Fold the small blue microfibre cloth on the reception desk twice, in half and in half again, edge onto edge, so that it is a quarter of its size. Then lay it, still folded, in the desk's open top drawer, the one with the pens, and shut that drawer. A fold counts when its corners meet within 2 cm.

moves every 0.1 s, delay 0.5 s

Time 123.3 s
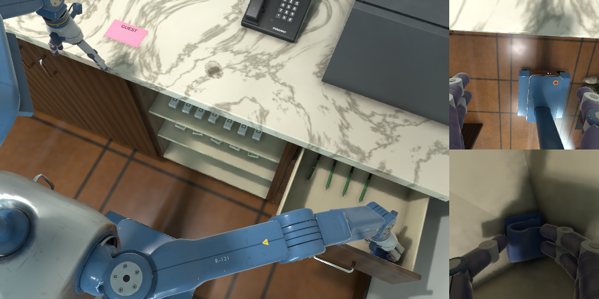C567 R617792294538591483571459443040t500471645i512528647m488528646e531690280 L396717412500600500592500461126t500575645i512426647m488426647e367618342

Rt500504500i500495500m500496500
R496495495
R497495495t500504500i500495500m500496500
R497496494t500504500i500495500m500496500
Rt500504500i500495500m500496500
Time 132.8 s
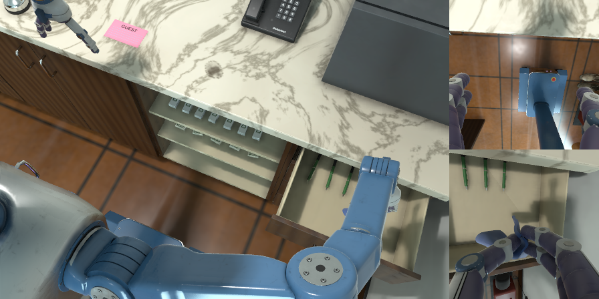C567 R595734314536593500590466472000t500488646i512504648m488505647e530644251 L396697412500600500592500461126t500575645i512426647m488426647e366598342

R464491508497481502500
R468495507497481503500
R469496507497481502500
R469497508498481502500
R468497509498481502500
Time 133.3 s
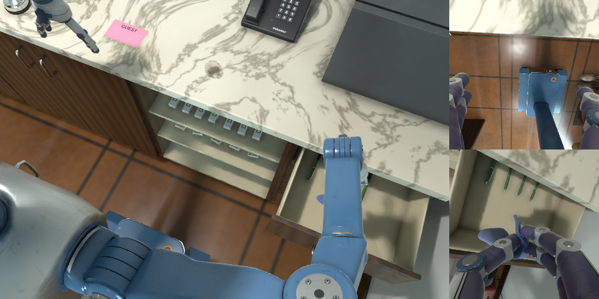C567 R573725326533594508594466505000t500488646i512504648m488505647e529641245 L396697412500600500592500461126t500575645i512426647m488426647e366598342

R467497510498481502500
R467498511497481502500
R467498511497481502500
R468498511498481502500
R468498511498481502500
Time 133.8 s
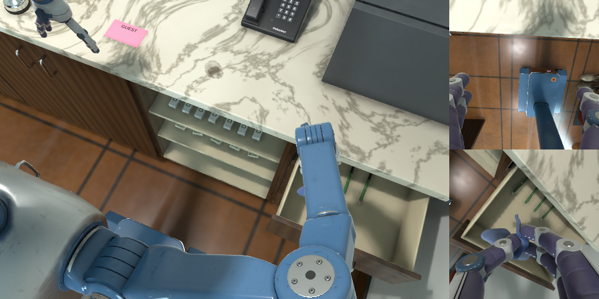C567 R557723334528595514587469537000t500488646i512504648m488505647e526632249 L396697413500600500592500461126t500575645i512426647m488426647e366598342

R468498512498481501500
R468498513498481501500
R469497513498481502500
R469497514498481502500
R470498514499481501500
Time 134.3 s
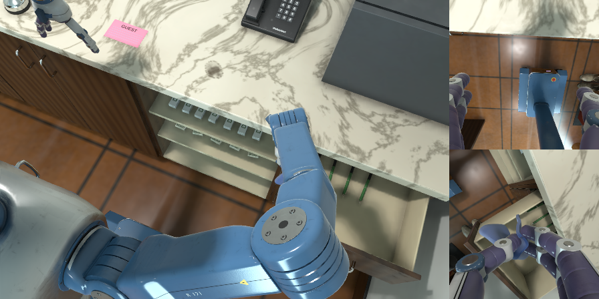C567 R541722344521596518570473566000t500488646i512504648m488505647e518619261 L396697413500600500592500461126t500575645i512426647m488426647e366598342

R471498513499482501500
R473497512499483501500
R478497510499487501500
R485498507500491501500
R493499502500495501500
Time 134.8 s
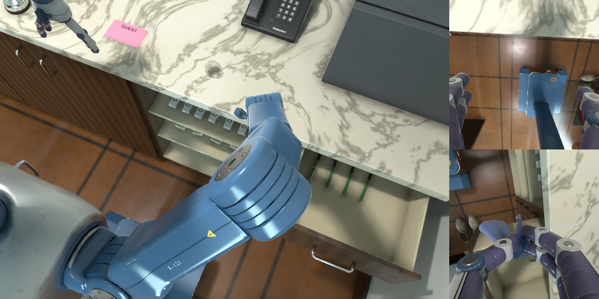C567 R524721353513597519544477587000t500488646i512504648m488505647e505608278 L396697413500600500592500461126t500575645i512426647m488426647e366598342

R498499498
hold
hold
hold
hold
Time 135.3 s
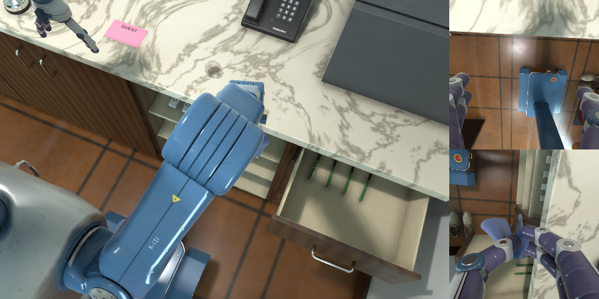C567 R513721360508598519523479595000t500489646i512504648m488505647e492603290 L396697413500600500592500461126t500575645i512426647m488426647e366598342

hold
hold
hold
hold
R501499496500500500500
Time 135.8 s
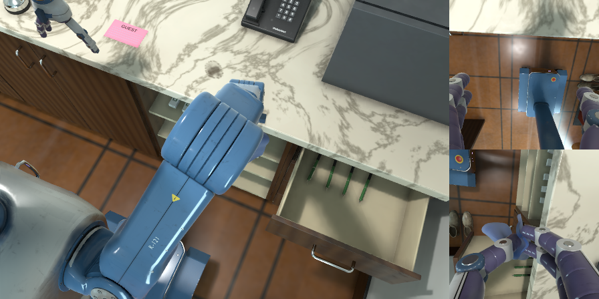C567 R512721360507598519522479595000t500489646i512504648m488505647e491603290 L396697412500600500592500461126t500575645i512426647m488426647e366598342

hold
hold
hold
hold
hold
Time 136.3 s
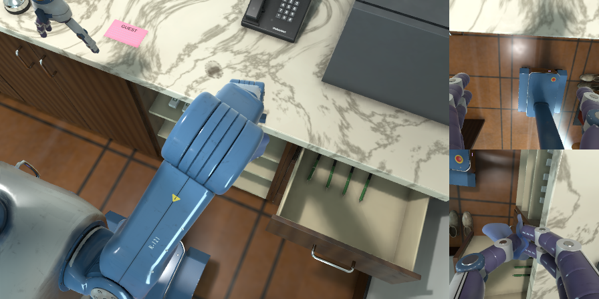C567 R512721360507598519522479595000t500489646i512504648m488505647e491603290 L396697412500600500592500461126t500575645i512426647m488426647e366598342

hold
hold
hold
hold
hold
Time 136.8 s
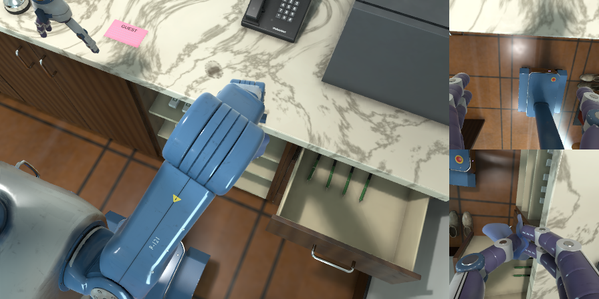C567 R512721360507598520522479595000t500489646i512504648m488505647e491603290 L396697413500600500592500461126t500575645i512426647m488426647e366598342

hold
hold
hold
hold
hold
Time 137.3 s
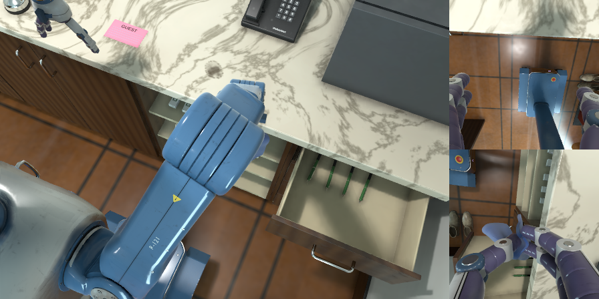C567 R512721360507598520522479595000t500489646i512504648m488505647e491603290 L396697413500600500592500461126t500575645i512426647m488426647e366598342

hold
hold
hold
hold
hold
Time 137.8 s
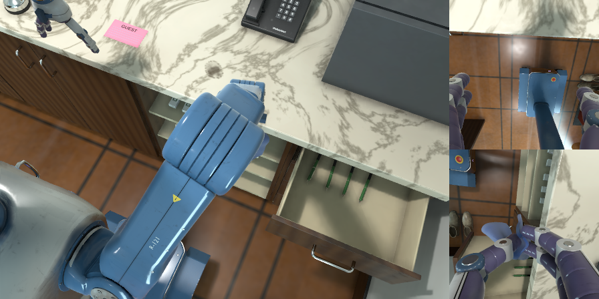C567 R512721360507598520522479595000t500489646i512504648m488505647e491603290 L396697413500600500592500461126t500575645i512426647m488426647e366598342

hold
hold
R503504504
R505509513501499499500
R507513520
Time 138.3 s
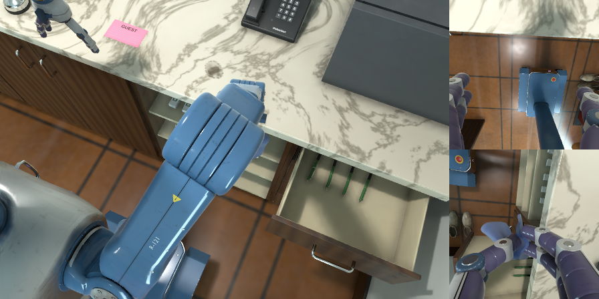C567 R512721360507598520522479595000t500489646i512504648m488505647e491603290 L396697413500600500592500461126t500575645i512426647m488426647e366598342

R507514523501499499500
R508515525502499499500
R508515525502498499500
R508514525502499498500
R507513526503499498500
